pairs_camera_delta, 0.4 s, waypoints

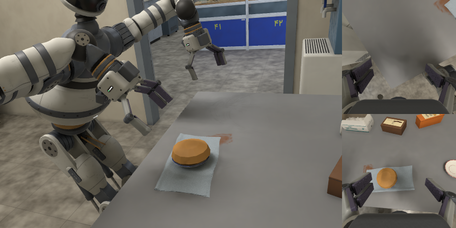R -27 7 672, 73 67 15, -30 51 -81, 120. L 137 -150 1055, 38 88 27, -78 47 -41, 120. Camera 446, -12 -90 -42

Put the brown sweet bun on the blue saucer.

R: position x=-10 y=-6 z=-21 rotation rx=-0.1 ry=+0.2 rz=+0.3 | L: position x=+0 y=+0 z=+0 rotation rx=+0.1 ry=+0.0 rz=-0.1
